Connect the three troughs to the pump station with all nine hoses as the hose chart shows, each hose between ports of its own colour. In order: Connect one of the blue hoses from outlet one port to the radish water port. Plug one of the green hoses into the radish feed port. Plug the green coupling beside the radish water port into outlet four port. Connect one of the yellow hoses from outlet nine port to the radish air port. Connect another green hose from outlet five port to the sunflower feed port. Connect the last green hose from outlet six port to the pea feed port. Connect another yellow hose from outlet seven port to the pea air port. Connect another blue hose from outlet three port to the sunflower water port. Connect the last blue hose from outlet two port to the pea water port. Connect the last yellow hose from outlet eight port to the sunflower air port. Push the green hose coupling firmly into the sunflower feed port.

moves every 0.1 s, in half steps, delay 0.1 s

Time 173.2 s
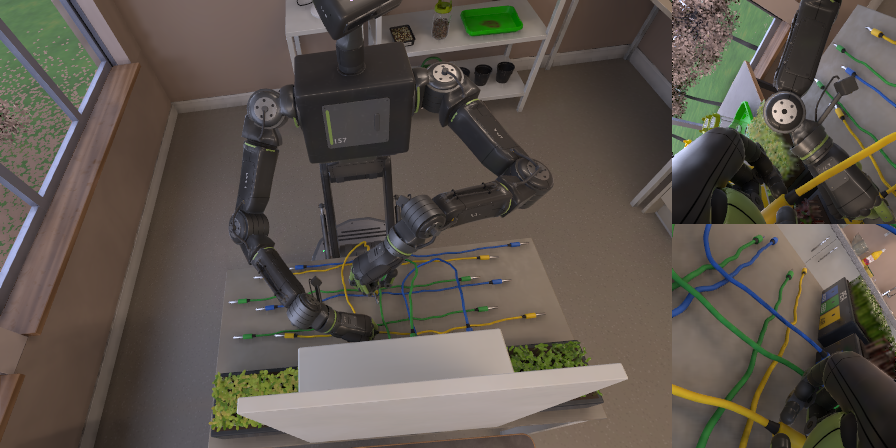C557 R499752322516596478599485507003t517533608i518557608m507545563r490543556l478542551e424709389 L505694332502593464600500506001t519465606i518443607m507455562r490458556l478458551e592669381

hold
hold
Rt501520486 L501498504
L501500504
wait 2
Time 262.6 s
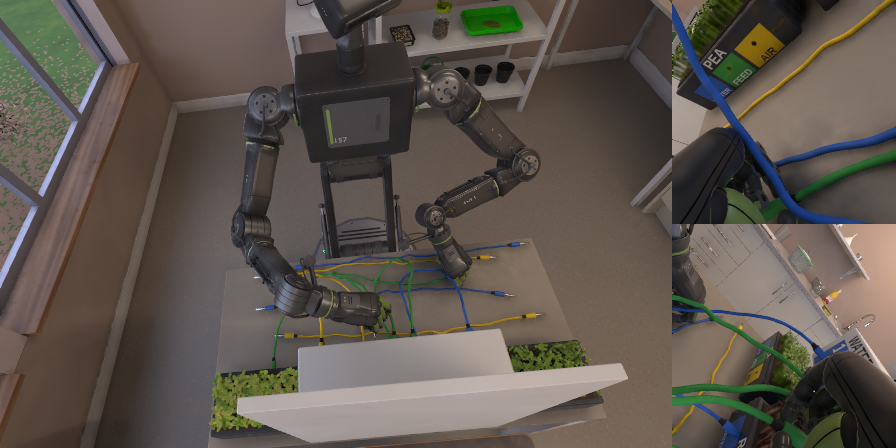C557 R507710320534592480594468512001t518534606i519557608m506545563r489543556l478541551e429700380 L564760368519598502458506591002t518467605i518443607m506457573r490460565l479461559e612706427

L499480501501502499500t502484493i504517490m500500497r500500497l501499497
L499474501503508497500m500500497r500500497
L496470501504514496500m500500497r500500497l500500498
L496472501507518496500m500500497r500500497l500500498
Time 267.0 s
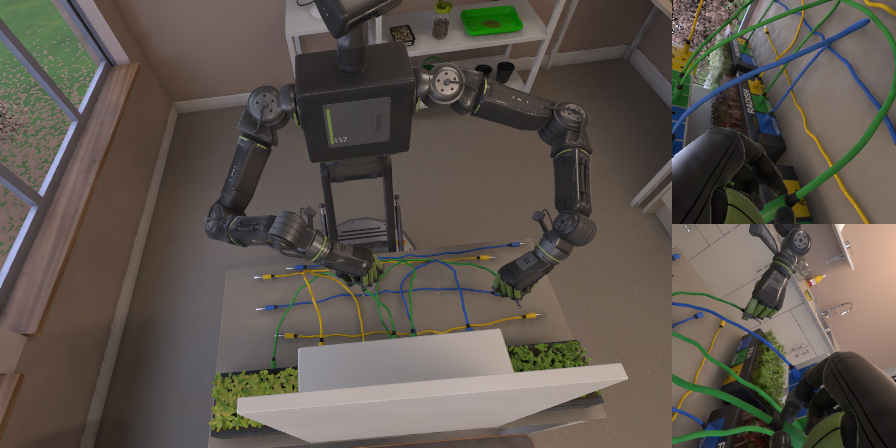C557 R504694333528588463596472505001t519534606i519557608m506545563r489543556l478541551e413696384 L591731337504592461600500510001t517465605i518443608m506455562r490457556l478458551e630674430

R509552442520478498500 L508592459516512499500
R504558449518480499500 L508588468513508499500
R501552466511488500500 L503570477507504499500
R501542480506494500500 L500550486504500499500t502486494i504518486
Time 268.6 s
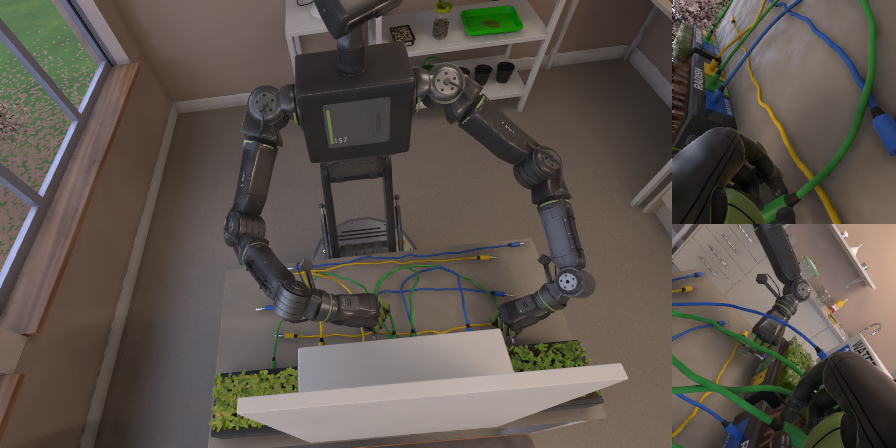C557 R507710319535592483593468517001t518534606i519557608m506545563r489543556l478541551e426696378 L593756327500596472600500501001t518465606i519443608m506455562r490457556l478458551e614689409

R505500485500492500500 L499498490
R502498484 L499496487
R497496489 L499494487
R497494491 L497494489
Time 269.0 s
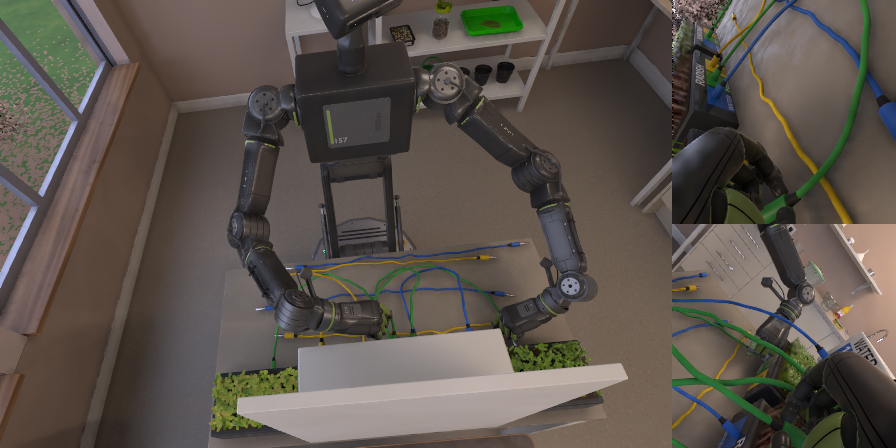C557 R507711316535592484593468521001t518534606i519557608m506545563r489543556l478541551e430693376 L594757324500596472600500501001t518465606i519443608m506455562r490457556l478458551e612689406

R497494491 L497494491
R499496490499500499500 L497494491
R499492496492506497500 L494490494490500498500
R497488503483514497500 L493486498479496498500
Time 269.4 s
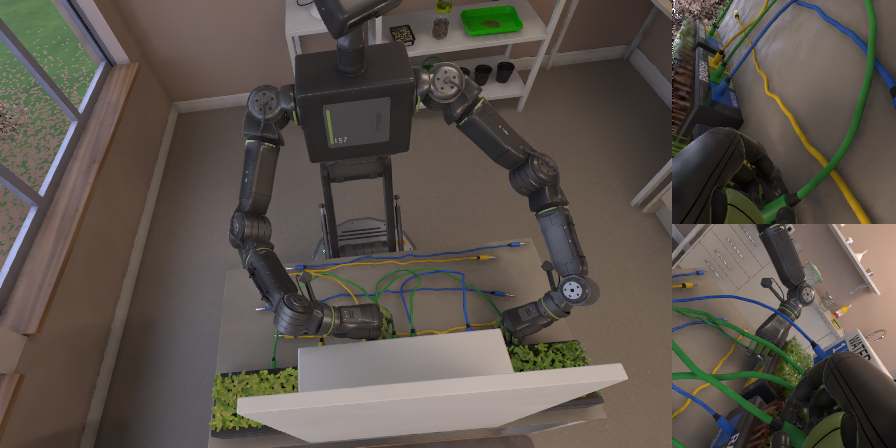C557 R508710313536592483592468520001t518534606i519557608m506545563r489543556l478541551e431692375 L594756322500596471600500501001t518465606i519443608m506455562r490457556l478458551e610689403

R496484507476518495500 L492482500470494498500e534502545
R496482504475518494500 L490478498469496499500
R497484500476518492500 L492482494469496499500
R497486497476520492500 L496490493470496498500
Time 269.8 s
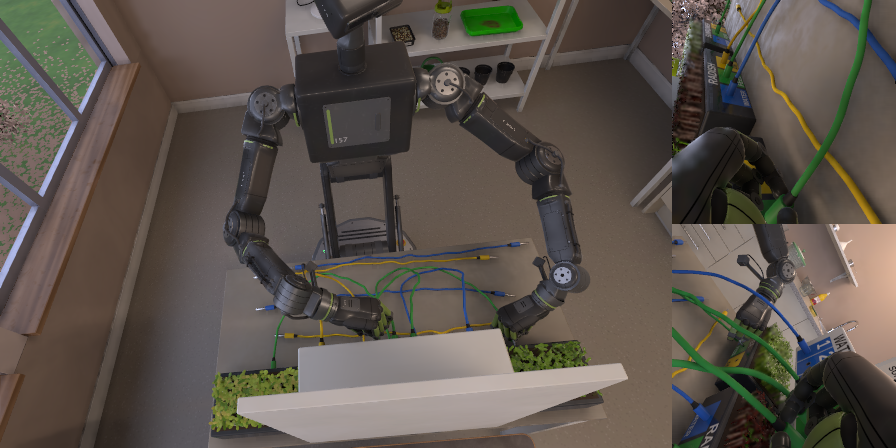C557 R508707313535586464594467514002t518534607i519557608m506545563r489543556l478541551e425697379 L592753321503588453600499504002t518466606i519443608m506455562r490457556l478458551e616690412

R497490497476520495500 L499494490480496499500
R497494494476518495500 L500492486490498501500
R497496491483512497500 L500492483
R497496489 L501494480
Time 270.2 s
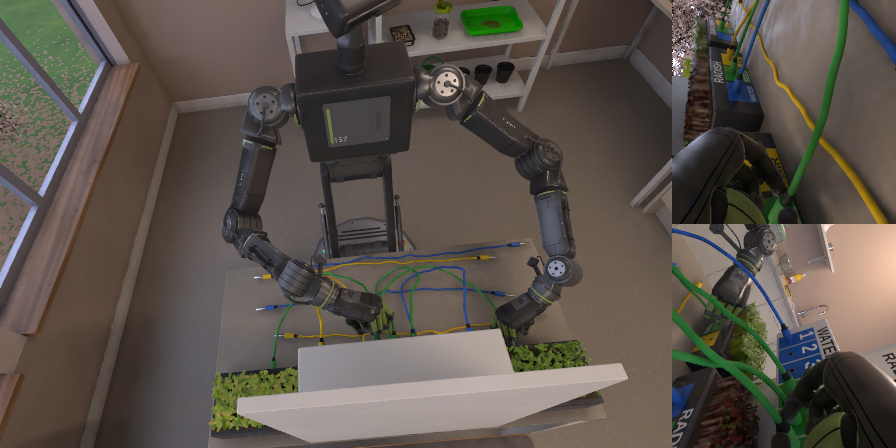C557 R508706312533577446593465507002t518534607i519557608m506545563r489543556l478541551e421702384 L592753319504582443600500506002t519466606i519443607m506455562r490457556l478458551e617691417

R498496486 L502496484
R496496484499500499500 L500496492
R496496487
hold
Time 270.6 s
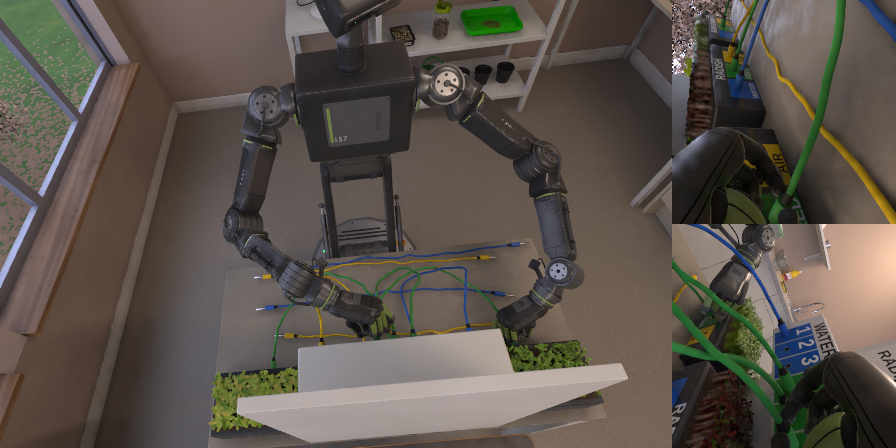C557 R508706310533576444593465507002t518533607i519557608m506545563r489543556l478541551e422702384 L592752318504582443600500506002t519466606i519443607m506455562r490457556l478458551e616692415

R496496493
hold
Rt501516491i503485489 Lt499486494i503515489
R496496496t500507497i501493496 L500496497t500494498i501507496
R496496501t500499500i500501500 L500496503t500501500i500499500
R495498513493504498500t500497500i500503500 L500498514492498500500t500503500i500498500
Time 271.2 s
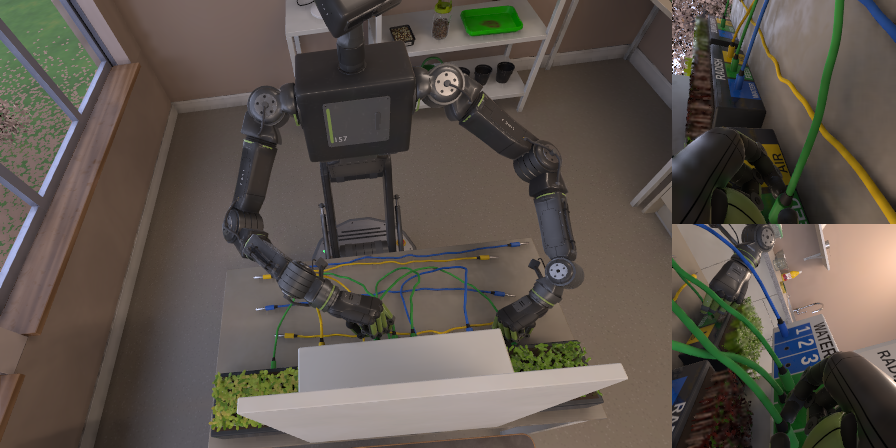C557 R508705310533576444593465507003t519533607i519557608m506545563r489543556l478541551e422702384 L592752318504582442600500506003t519467606i519443607m506455562r490457556l478458551e616692415

R495502524484506498500t500495501i500504500 L498500527483500500500t500505500i500496500
R497502525487504501500t499494500i499508499m500499504r500498503l500499502 L496500528487500498500t499506501i499493500m500501504r500501502l500501501
Rt499498499m500498507r501497504l501498505 Lt499503500m500502507r500502506l500502505
Rt499501499i499503500m500498508r500498506l500499504 L498498504t499499500i499497500m500502507r500501505l500501504
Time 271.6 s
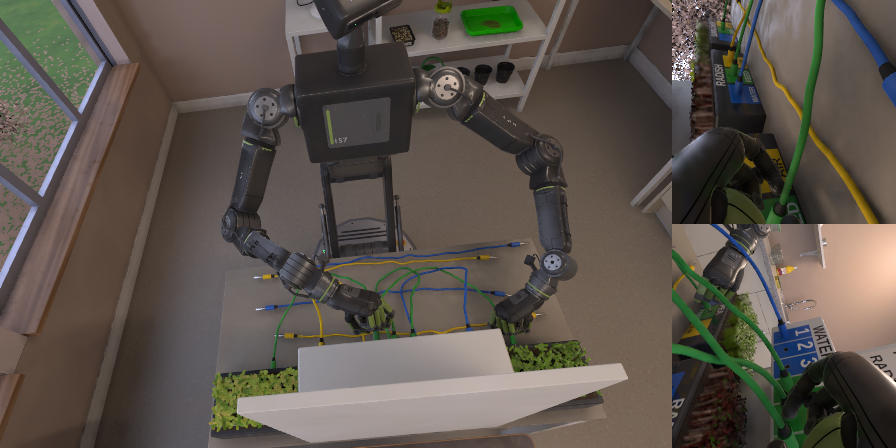C557 R507705313531571437593465506012t518527607i518564608m506544565r490542558l478541552e419705388 L592752321505577436600499507012t519473607i518437608m506456565r490458558l478459552e620692422

Rm500500506 Lm500500506l500501502
R499500501m500501504r500500502l500500502 Lm500500505r500500502l500500502
Rm500501503r500500502
Rm500500502r500500502l501500502 Lr500500502
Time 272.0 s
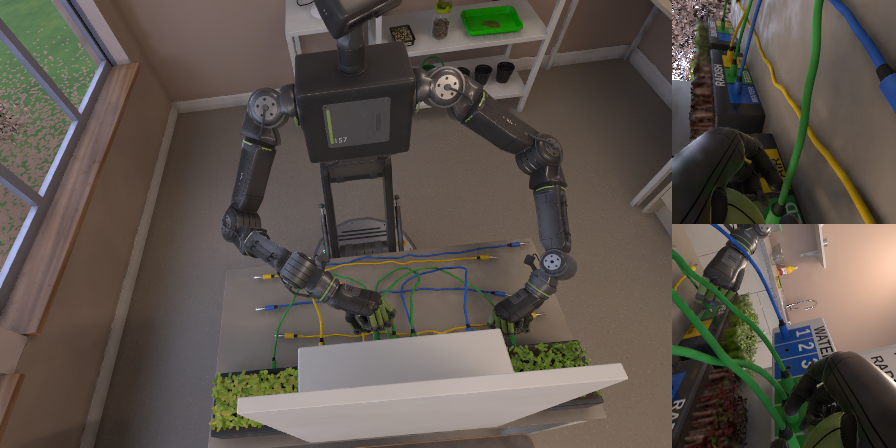C557 R507706313531571437593465506011t517529607i518565608m506544573r490540562l478540557e419705388 L592753321505577436600499507010t518471607i518435608m506457573r490459562l478460556e620693422

Rr500500502 L498496504r500500502l501500502
Rr500500502l501500502
Rr500500502 Lr500500502
Lr500501501l500500501
Lr500501501l500501501
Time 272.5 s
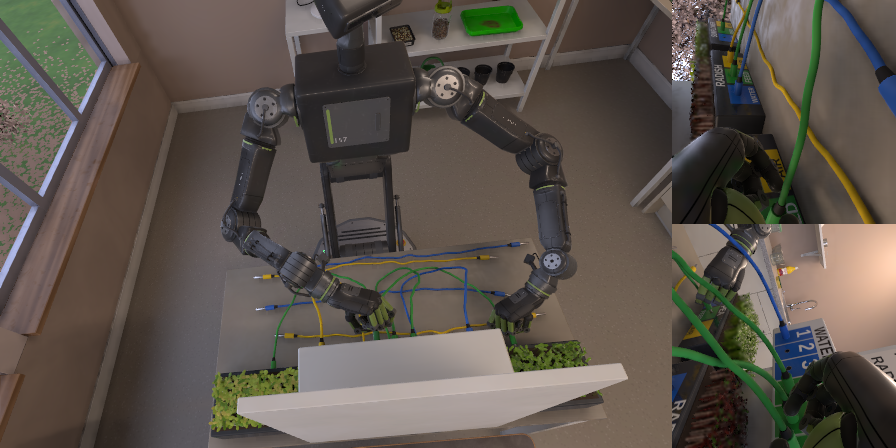C557 R507706313531571437593465506010t517529607i518565608m506543574r490540566l479540559e419705388 L592752321505577436600499507010t518471607i518435608m506457574r490459566l479460559e620692423

R499498501499500499500t500505500i500495500 Lt499495500i500505500
hold
Ri501495500 Lt500496500i501505500
Ri501495500 Li500505500
Rt500501500i501495500 Lt500499500i500505500
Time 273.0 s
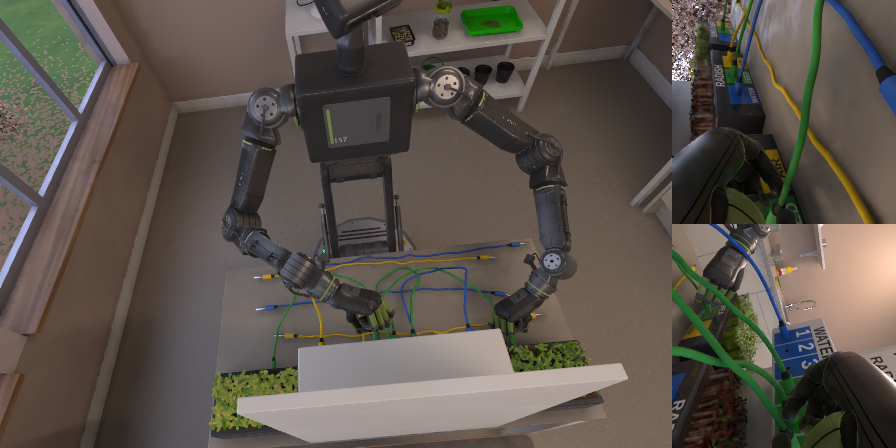C557 R507706313531571437593465507003t517534607i518560608m506543574r490540566l479540559e419706388 L592752321505577436600499507002t517466607i518440608m506457574r490460566l479461559e620692422

Rt500502500i500495500 Lt500498500i501505500
Rt500503500i500495500 Lt500497500i501505500
Rt500503500i500495500 Lt500499500i500501500
Rt501501498i501496498 Lt501493496i501508496m500500499r500500499l500500499
R497498500t502512492i503487491m500500498r500500498l500500498 Lt502483489i503516489m500500497r500500497l501499498
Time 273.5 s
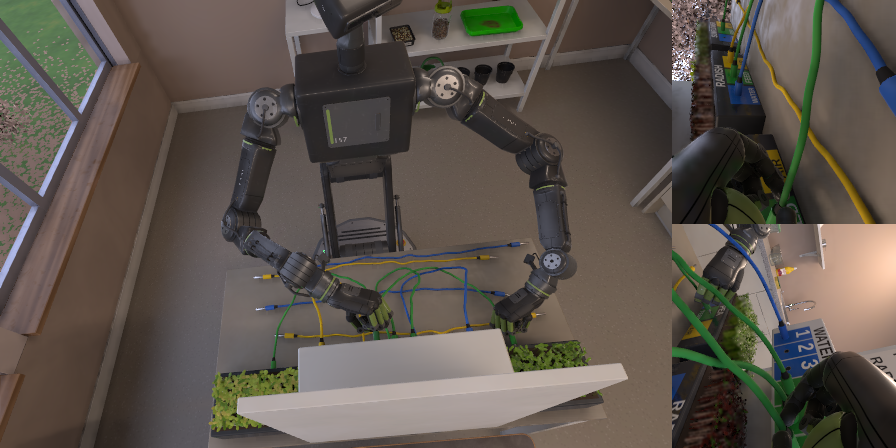C557 R507706313531571437593465507000t517535607i518555609m506543574r490540566l479540559e419706388 L592752322505577436600500507000t517465607i519445609m507457574r490460566l479461559e620692423

Rt503521486i505480484m500500497r500500497 Lt504476483i506523482l501499497
Rt503525483i505477481m500500497r500500497l501500497 Lm500500497r500500497
Rm500500497r500500497 Li505521484m500500497r500500497l500500498
Rt503522485i505479484m500500497r500500497l501501498 L499496501t503481488i504518488m500500497r500500497l500500498
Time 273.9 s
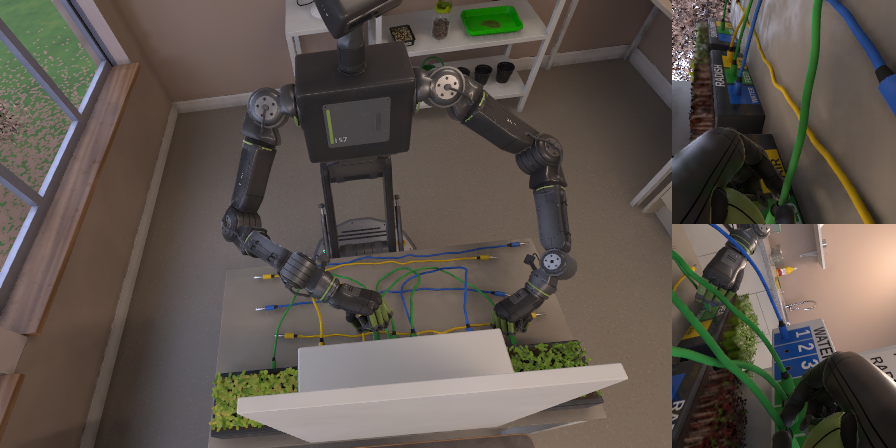C557 R507706313531571437593465507000t518535607i519554609m506543571r490540563l479540557e419706388 L592753321505577436600499507000t518463606i519447607m507457571r490460563l479460557e620692422

R497498497t502519488i504481487m500500497r500500497l500500498 L499496499t502485491i503514491m500500497r500500497l500500498
R496498493t502515491i503485490m500500497r500500497l500500498 L497496494t501489494i502511494m500500497r500500497l500499498
R496498487m500500497l500500498 L499496487497500500500m500500497l500499498
R496498479t502518489i504483488m500500497r500501497l500501498 L501496480t501486492i502513492m500500497r500499497l500499498
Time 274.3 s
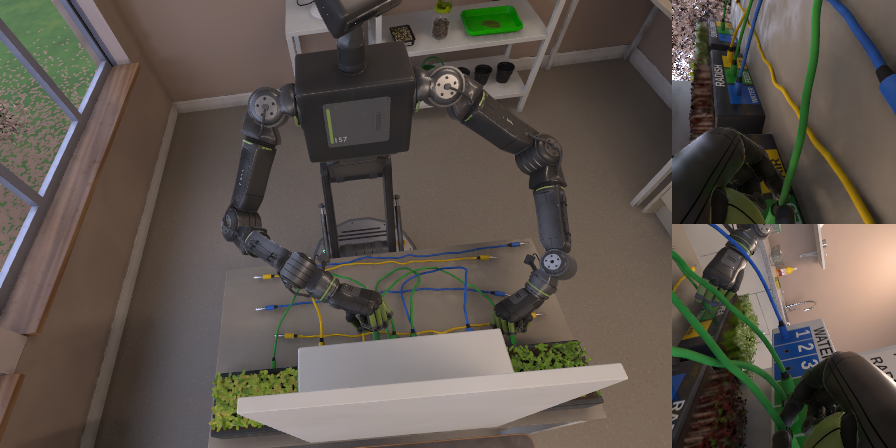C557 R507706313531571437593465507000t518535607i519554609m506544567r490540560l479540554e419705388 L592753321504577436600500506000t518464606i519447607m507457567r490460559l479460554e619693422

R495498472t502520487i504481486m500500497l500501498 L501496475t502483490i503515490m500499498l500499498
R494498467t502522485i505479484m500501498l500501498 L499496470t502481489i503517489
R494500467t502524483i505477482m500501498r500501499 L499496467t503479487i504519487m500499499r499499499l500499499
R494500470t502525482i505476481m500501499l500501499 L501494469t503477485i505521485m500499499r499498499
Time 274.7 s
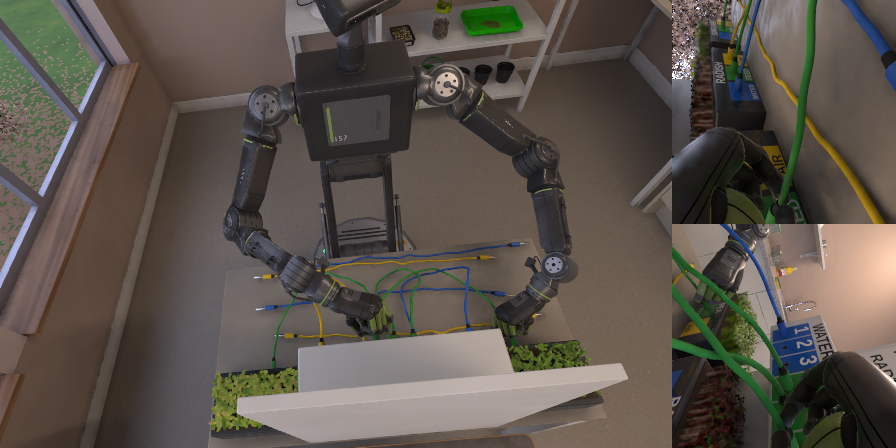C557 R508706310532571437593465507000t519535607i519554608m506544564r490541557l478541552e421704386 L592753319504576436600500506000t518463605i519447607m507456564r491459556l478459551e617694419

R494498473r500501499 L501492475t503477485i505521485
R492498472r499501499 L501492475t503477486
hold
hold
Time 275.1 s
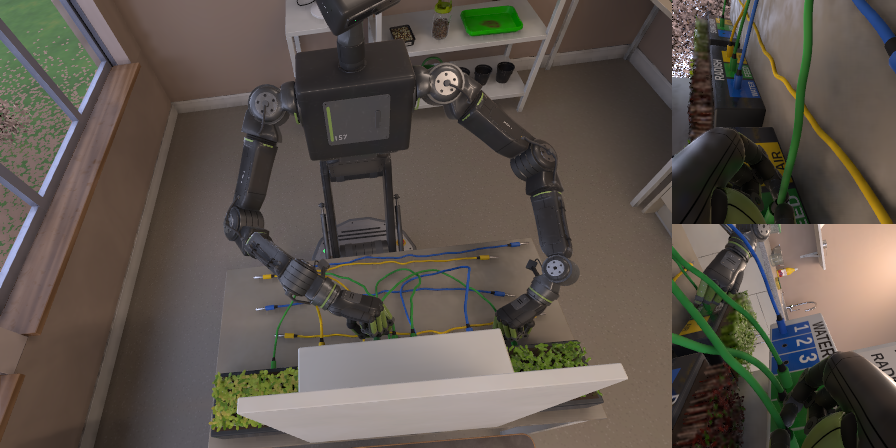C557 R508706309532571438593465508000t520536606i519554608m506545563r490542556l478542551e422704386 L593753318504577436600499506000t518463604i519447606m507455563r490457556l478458551e616694417

R496496490t501524484i504478483r500501500 L499494490t502479488i504520488
R498492507t500514492i502488491m500499504r500500503l501498502 L497496506t501488494i502510494m500501504r500501503l501502502e517490517
R498486516t498500498i499504498m500499509r500498508l501498506 L495488513t500501501i499495500m500501509r500502508l501503504
R498476524t498492501i498512500m500501508r500499506 L495478521t499508502i498487501m499499508r500501506l501502507
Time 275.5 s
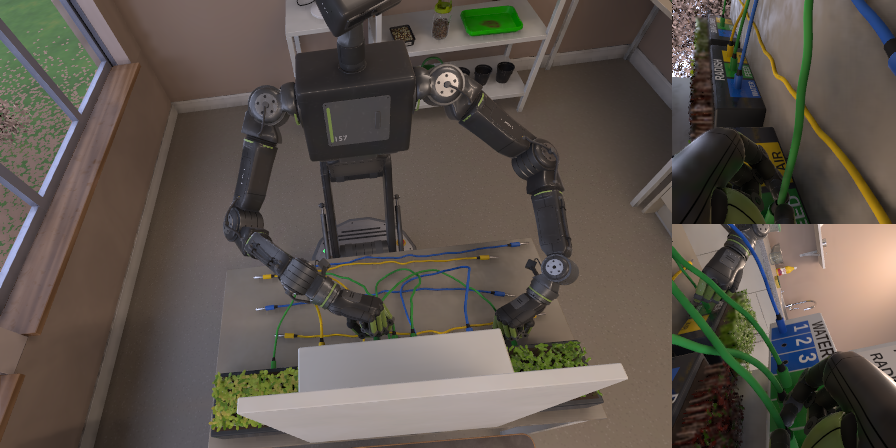C557 R508705309531571437593465507000t520536607i519554608m506544564r490542557l478542551e421704386 L593753318505576435600500506000t518463605i519447606m507455564r490458556l478458551e617693419

R496456534t498491502i498513500m500500506l500499503 L495460530t499510502i498487501m499500507r500501503l500501506
R492446541501500501500t499493502i499509501m500499504r500500502l500500502 L496446537503500500500t499509501m500501504r500500502
R475446543507506510500t500498499i500502500r500500502 L498438535507494502500t500503500i500498501r500500502l500500502
R458452543514512517500m500500501r500500502l500500502 L496436528510486502500t500499500r500500502
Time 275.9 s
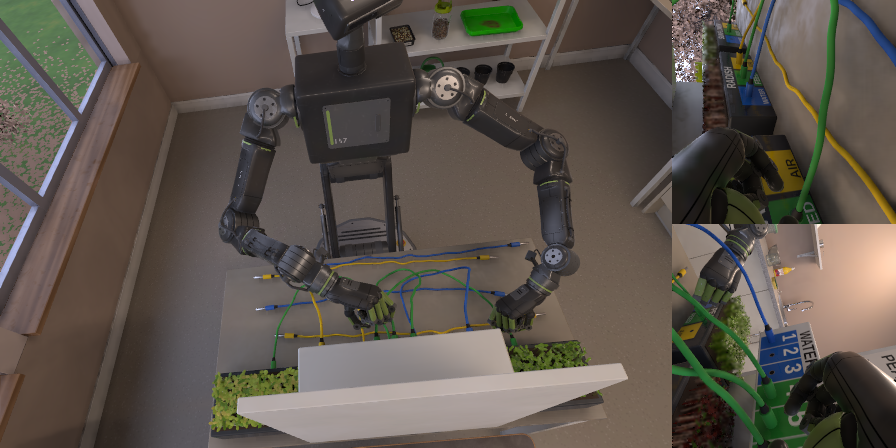C557 R507698315531571437593465506012t518528608i517567608m506544573r490541563l478540557e418703386 L592746323505577436600499506013t517473607i517434607m506456574r490459563l478461559e623688424

R447460542516516523500i500499500r500500502 L497440523514482503500i500501500r500500502
R440470541519518526500 L498444518517480503500
R435478539519520523500r500499501l501500501 L502450517517476503500
R433486536521524519500 L507456519517474506500
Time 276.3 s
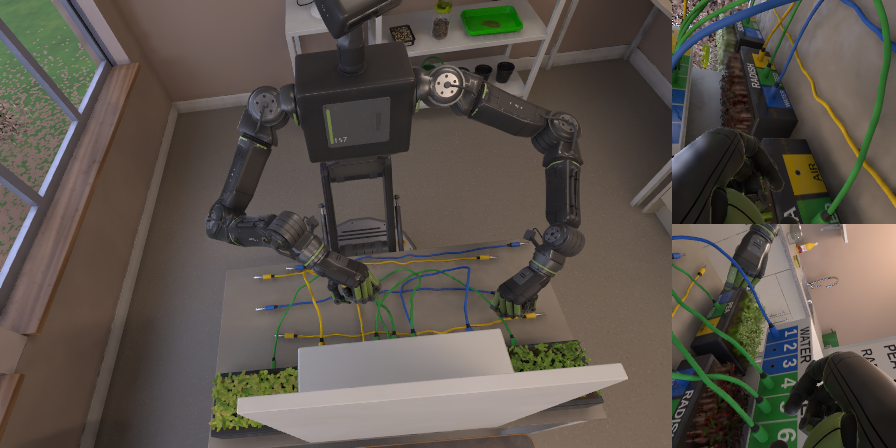C557 R496690324512581443598480493012t518528606i518566608m506543574r490541566l478540559e412695384 L592733328510583444598500519012t517472607i517434608m506457574r490459565l478461560e628679429

R433496528521528513500 L512464519515470507500
R433504519520530509500 L517472517514468509500
R432514512518532505500 L518480513514466509500
R433520508516532502500 L521484510514466509500
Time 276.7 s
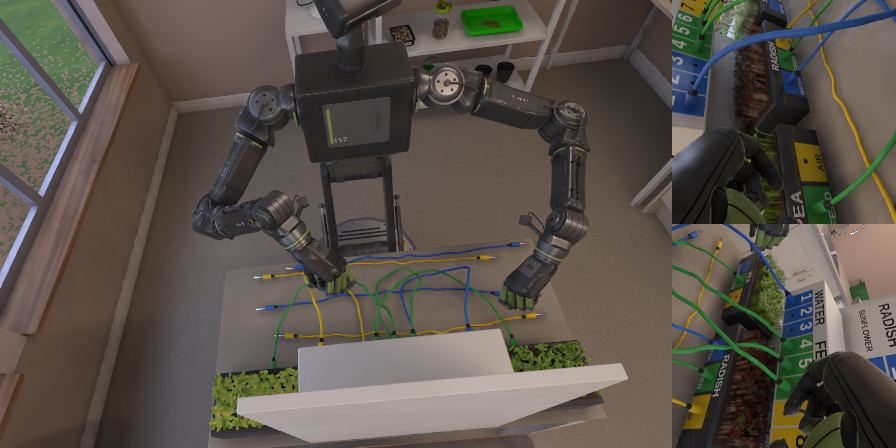C557 R481690330493589455596493471012t518528606i518566608m506544574r490540566l479540559e406690385 L595726332517589457592502540012t517472607i517434608m506457574r490459566l478461560e631674432

R438524504514534498500 L524490511511466509500
R441524501511534495500 L527492511511466509500
R442526500511534495500 L527496511511466509500
R443530499511534495500 L527498511510464507500
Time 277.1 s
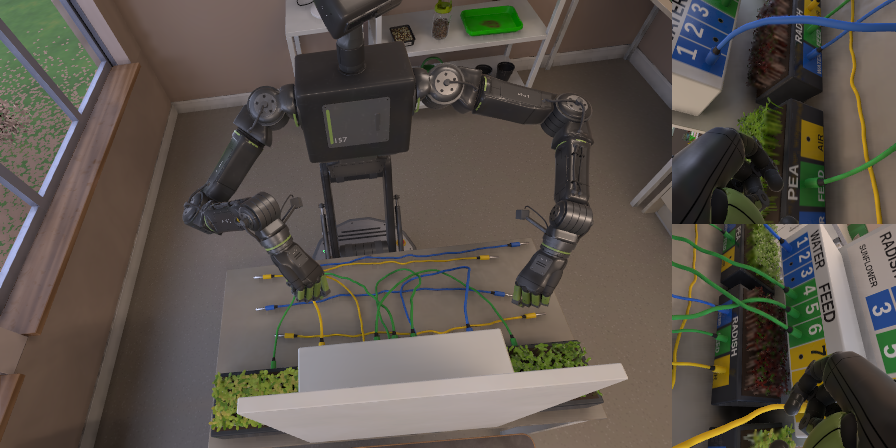C557 R467695331485594468585496448012t518528606i518566608m506544574r490540566l479540559e399691390 L601724335519594471578503562012t517472607i517434608m506457574r490459566l478461560e632671434

R445532497510536493500 L524500508507464507500
R449534496507536493500 L522502506507466507500
R455536496507536493500 L520504506507466507500
R460540496506536494500 L520508506507464507500
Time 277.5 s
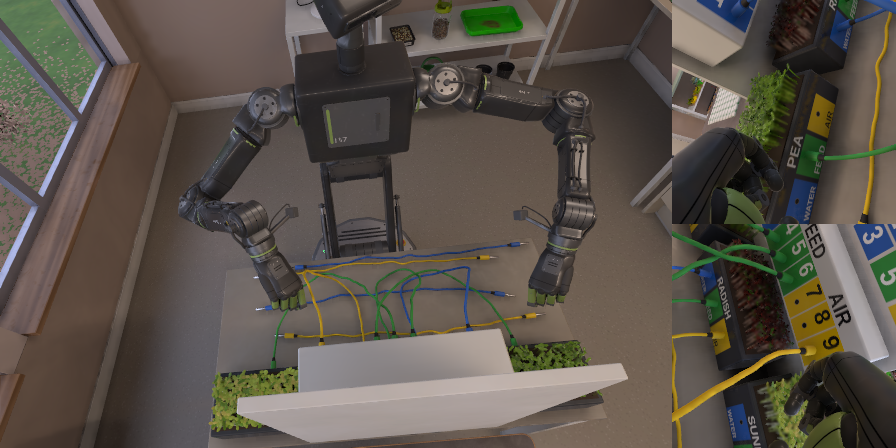C557 R455702331483596480568497427012t518528606i518566608m506544574r490540566l479540559e394693397 L606725337520596482559503581012t517472607i517434608m506457574r490459566l478461560e632669436

R468542498504536496500 L515510505506464506500
R473544498504536496500 L511512503504466504500
R480548497503536497500 L508516500503466503500e497504491
R485550495501536499500 L504518499501466501500
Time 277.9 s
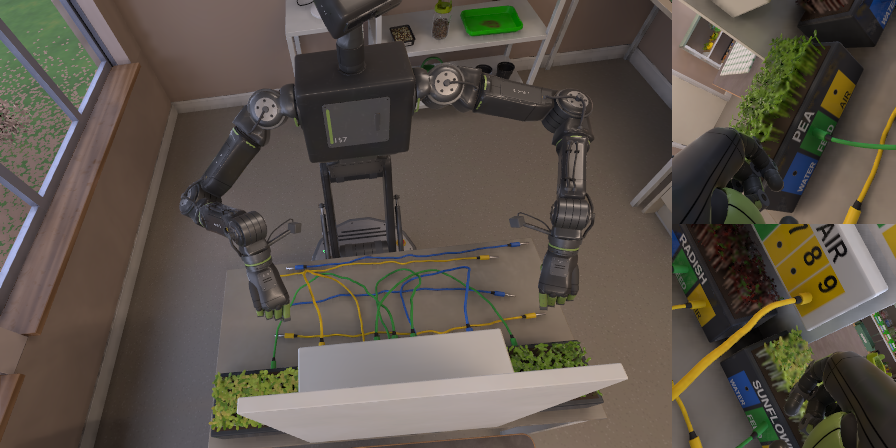C557 R448712330483598489545498411012t518528606i518566608m506544574r490540566l479540559e393696402 L610728338518598491536502593012t517472607i517434608m506457574r490459566l478461560e632670436

R493554496501536499500 L502520496501468501500
R497556497499536499500 L499526496501468501500
R500560497497536500500 L499530496500468500500
R499562496499534501500 L497532497500470500500
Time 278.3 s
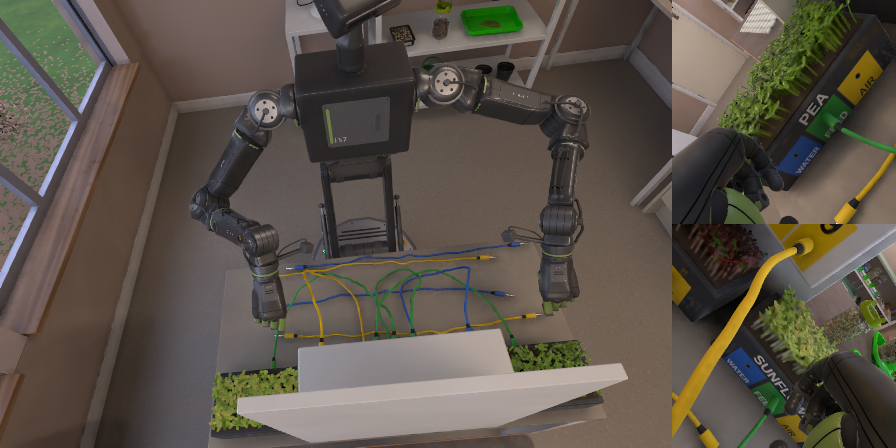C557 R446724329483598495519498402012t518528606i518566608m506544574r490540566l479540559e397703404 L611733337518598497512500599012t517472607i517434608m506457574r490459566l478461560e631673433

R500560497500528500500 L497536497500474500500
R500558497499524499500 L497538497500478500500
R499550499499516499500 L497536500500486500500
R499538501500508500500 L499530501499494499500
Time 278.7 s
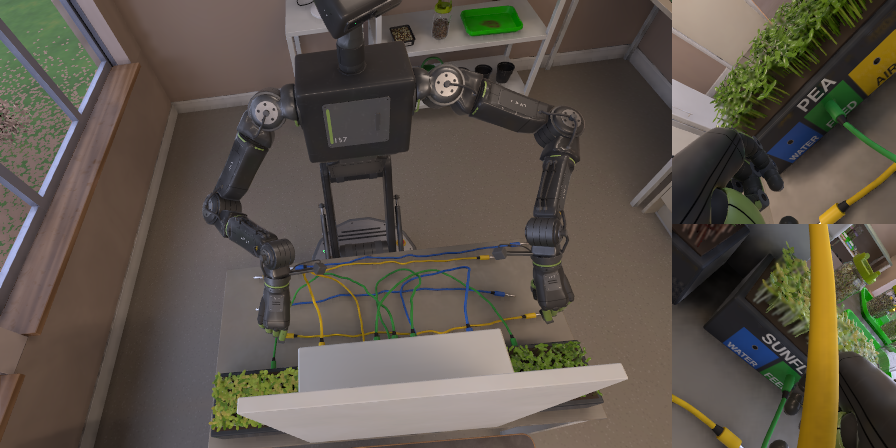C557 R447737328482598499497498400012t518528606i518566608m506544574r490540566l479540559e403709406 L611741336517598501492500600012t517472607i517434608m506457574r490459566l478461560e629678430

R500518503 L499516501499498499500
R500506503
hold
hold
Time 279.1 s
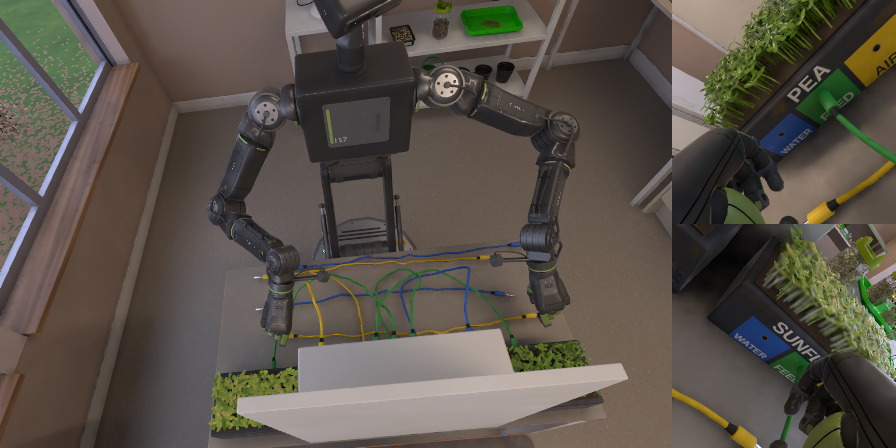C557 R447743328482598499493498400012t518528606i518566608m506544574r490540566l479540559e404711407 L611746336518598501489501599012t517472607i517434608m506457574r490459566l478461560e628681429

R501516501496500501500 L494516503496500498500
R504536502493500501500 L491534503493500498500
R507550502492498500500 L491546503493502498500
R507552502492498500500 L494546503493502498500
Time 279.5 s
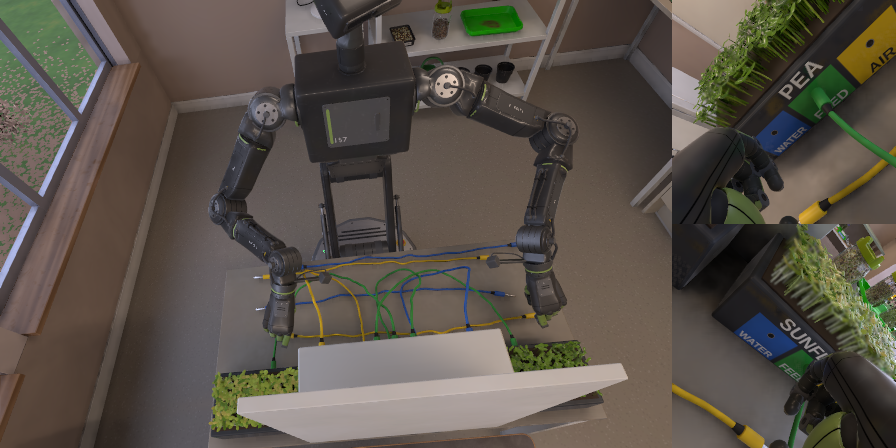C557 R447747327482598497493496400012t518528606i518566608m506544574r490540566l479540559e405713408 L610750336518598499489503599012t517472607i517434608m506457574r490459566l478461560e627683429

R503544503 L496542501
R499536501 L497532500
R499528501 L499524501499500499500
R500520503 L499516501
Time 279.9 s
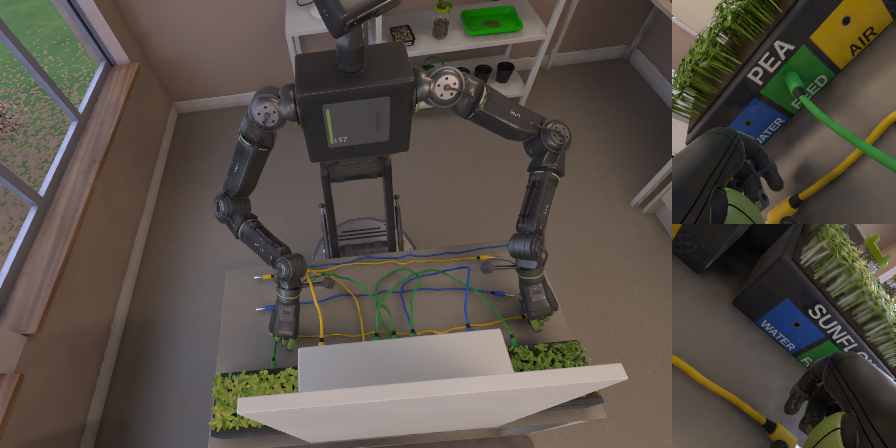C557 R448757327482598493494492400012t518528606i518566608m506544574r490540566l479540559e406716412 L609759336519598496490506599012t517472607i517434608m506457574r490459566l478461560e625687429

hold
R499502501 L500504503
hold
Lt501501501
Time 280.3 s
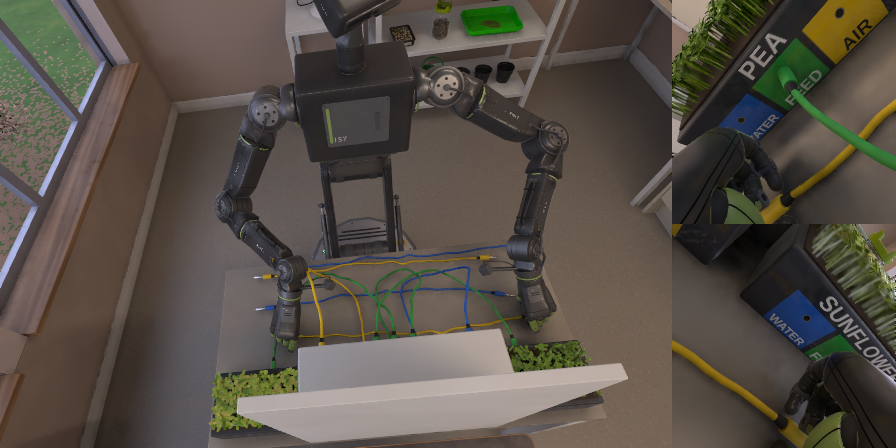C557 R448760327482598493494492401012t518528606i518566608m506544574r490540566l479540559e407717413 L609761336519598495490507599011t517472606i517434608m506457574r490459566l478461560e624688429

Rt500504501i501495500 Lt501497501i500505500
R499496501i500495500 L500498503
R499494501i500495500 L500494503t501496501i501505500
R499494499t500503500i500495500 Lt501497500i501505500
Ri501495500 Lt500497500i500505500
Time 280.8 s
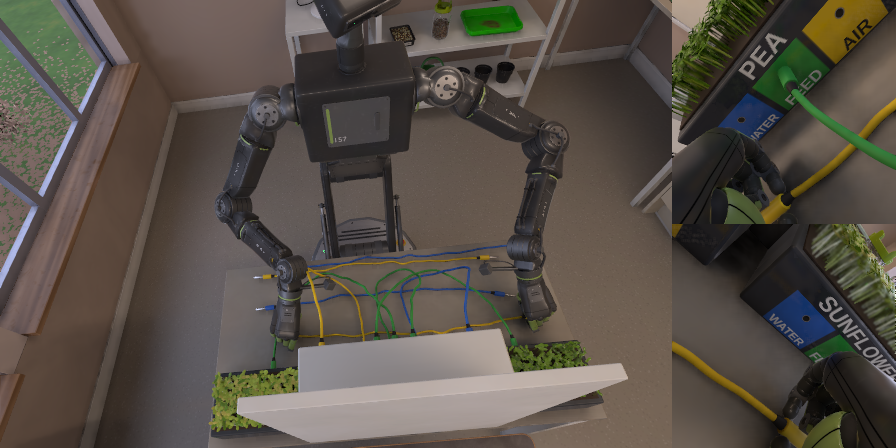C557 R448759327482598493494492400006t518531607i518561608m507544574r490540566l479540559e407716413 L609761336519598496490506599006t517469607i518439608m506457574r490459566l478461560e624688429

Rt500502500i501495500 Li500505500
Rt501502498i501496498 Lt500499498i500503498
Rt501509495i502490494m500500497r500500497l500500498 Lt501492495i502509494m500500497r500500498l501500498
R499496501t502516491i503485490 L499494501t502485491i503514490r500500497
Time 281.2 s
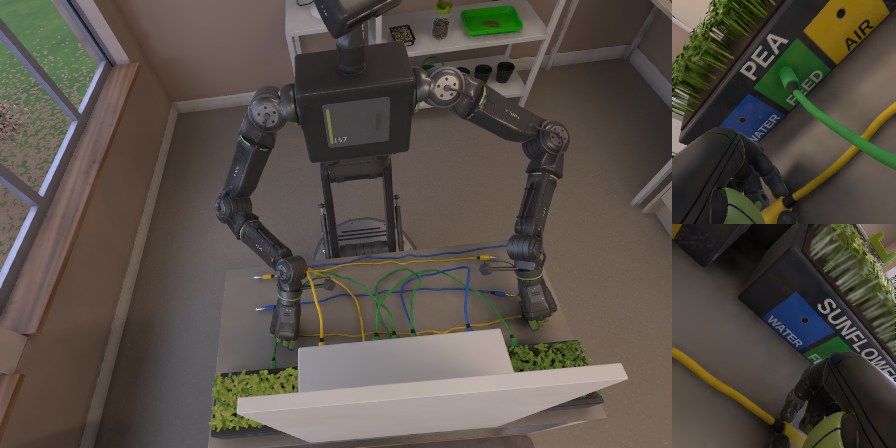C557 R448759327482598493494492401003t518532607i519557609m507544574r490540566l479540559e407716412 L609761336519598496490507599003t517468607i518442608m506457574r490459566l478461560e625688429

R499488501t502517491i503484489m500500497r500500497l501500497 L497486500t502484491i503515490m500500497r500500497l501500497
R500474503501500501500t502518490i503482488m500500497r500500497 L497474500501500499500t502483492i503517490m500500497r500500497e506484494
R501464501504502507500m500500497r500500497l501501498 L494464503506500494500m500500497r500500497l501500497
R504460502507502510500m500500497r500500497l500500498 L493460501507500490500m500500497r500500497
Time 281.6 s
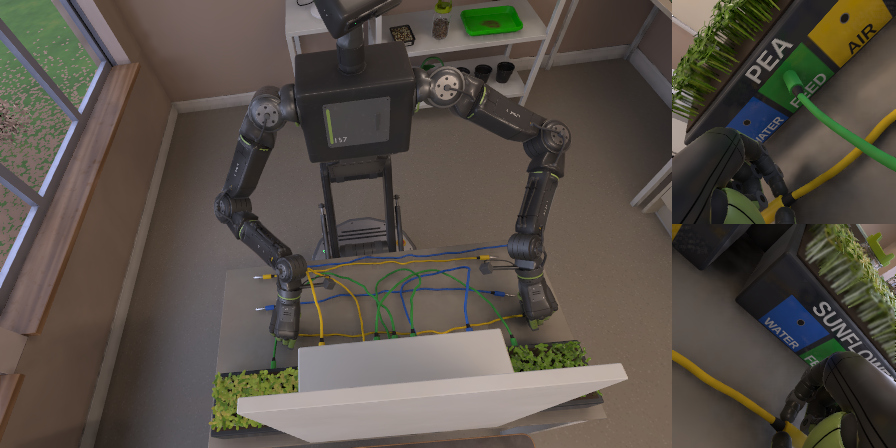C557 R448756327481598494494492400001t518534606i519557608m507544570r490540562l479540556e406716412 L609758336520598496490506599000t518465605i519443607m507457570r490459562l479461557e625687429

R504474502506500506500m500500497r500500497l500500498 L496474501i503517488m500500497r500500497l500500498
R500490503 Lm500500497r500499497l500500498
Rm500500497r500501497l500501498
L497496503m500500497r500499498l500499498
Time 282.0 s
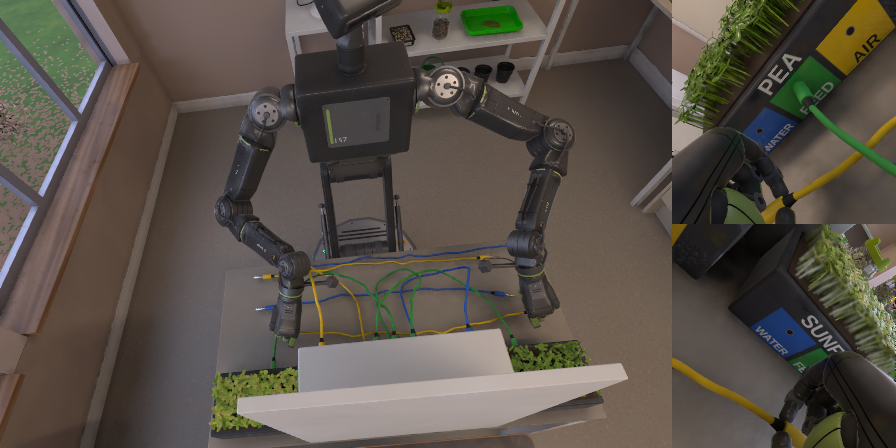C557 R449751327477597497494496400001t518534606i519557608m507544566r490540559l479540554e408715408 L609753336524597499490503599000t517465606i519443608m507457566r490459559l479461554e626685428

hold
R499494501501500501500m500501498r500501499l500501498 L497494503501500499500
R498474510503496503500 L495474513503504497500m500498499r499499499l500499499
R502452523503490506500 L494452528502508496500
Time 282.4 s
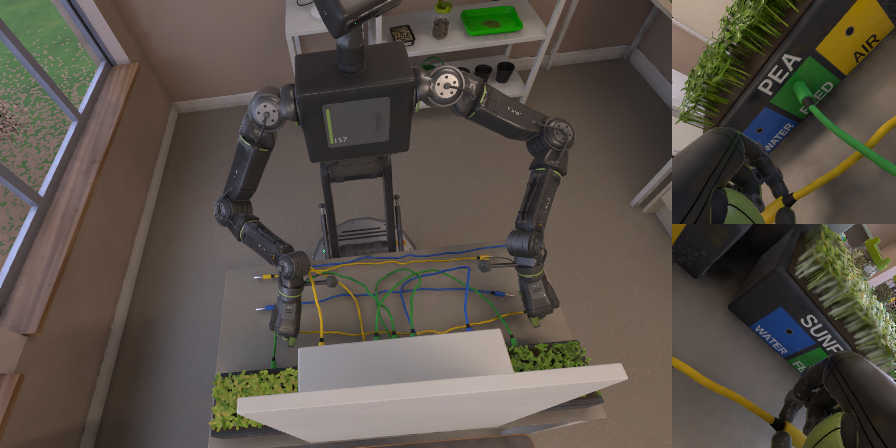C557 R449751328477597497494496400001t518534606i519557608m507544564r490541557l478541552e408715408 L609753336524597500490503599000t517465606i519443608m507457563r490459557l479460552e626685428

R502434540503484509500r500502499 L493438551502512493500
R504428557504482510500e473478495 L490434570503514489500
R505434569504482510500e472480499 L488444586503514489500
R507448577504484510500e476486506 L486458596503514492500
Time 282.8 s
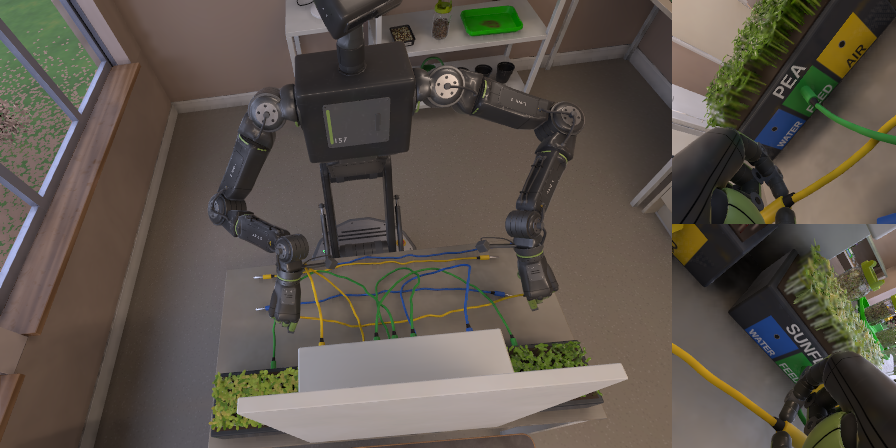C557 R450739335471596497504498400001t518534606i519557608m507545563r490543556l478542551e403712408 L607741346529596499498502600001t517465606i519443608m507455563r490458556l478459551e631676435

R508458581505484509500 L487470603506514492500
R509464579508482509500 L486476604512514492500
R512466580515480510500t502518489 L485476600521516491500
R515466577521480510500 L486474593527518491500
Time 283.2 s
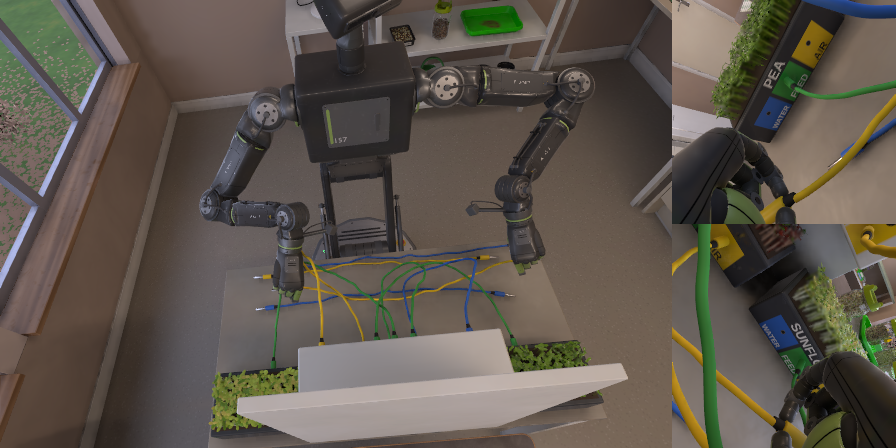C557 R451729352465594496518502402001t518535606i519557609m507545563r490543556l478542550e399709410 L604734367535593499509497600001t518465606i519443608m507455563r490458556l478459551e635661449

R518466568522480509500t502518489i504479486e498470458 L488476580530516494500
R518464566522482509500e478422430 L491478572530514494500
R518462568521482510500t505514490i505473483e477396420 L491478569530514494500
R518460574522484512500i505470481e488404426 L491476569531514495500
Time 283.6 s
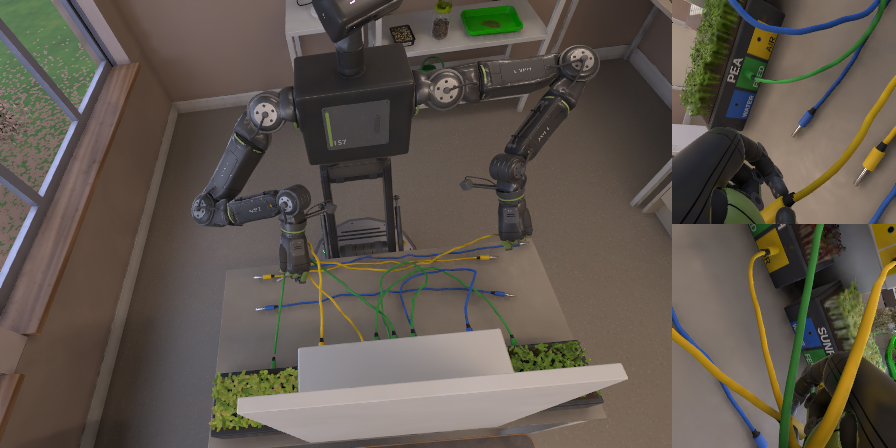C557 R454724363459591505531519407000t513544605i518564612m507545563r490543556l478542550e397701401 L602729383542590514520476595001t518465606i519443608m507455563r490458556l478459551e635652455

R517462573520486509500e504428444 L494478561528512495500
R503494511497500500500t508508492i507465479e501504501 L506500506494498500500 B500500500
R500502500490504498500e502524514
Rt506502499i504474481
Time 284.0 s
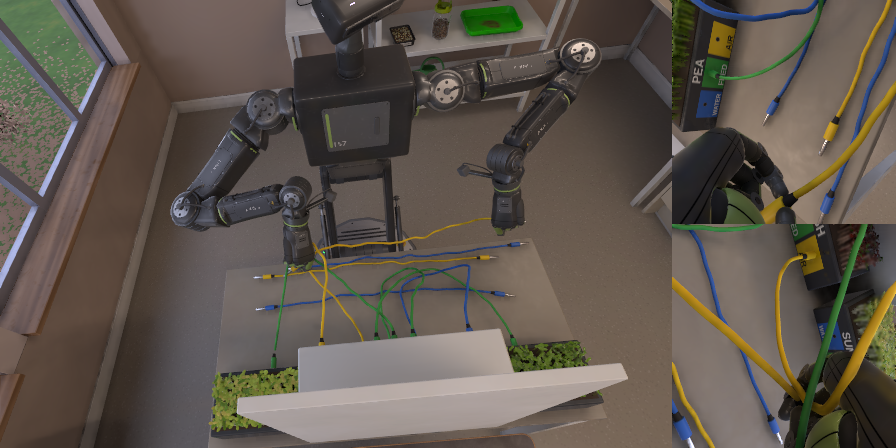C557 R455722368455588513537532413000t513555598i520558611m507545562r490543556l478542550e394689394 L601726391546586522525464590001t518465606i519443608m507455563r490458556l478459551e635649457

hold
hold
hold
L500496506499500501500
